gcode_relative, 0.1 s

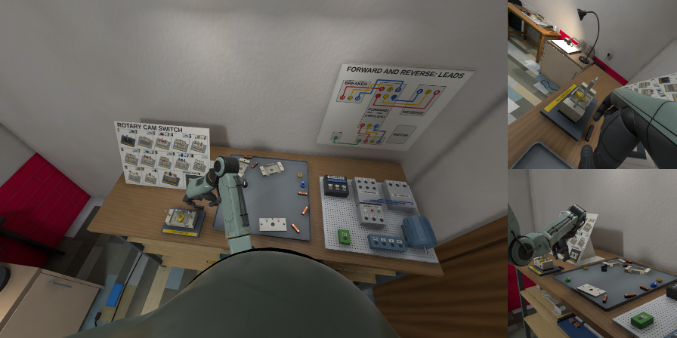R 465 313 49, -4 -1 -100, -15 99 0, 35, tips 20 19 136, 20 95 142, 8 52 89, -13 48 79. Base. Camera 103 15 833, 60 13 -79, 21 -98 0

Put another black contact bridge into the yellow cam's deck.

G91 G1 X1.0 Y4.2 Z-4.8 A-0.3 B1.5 C-0.6 S30.2
M100 (thumb) 0.3 0.6 -1.2
M100 (index) -0.7 2.2 2.7
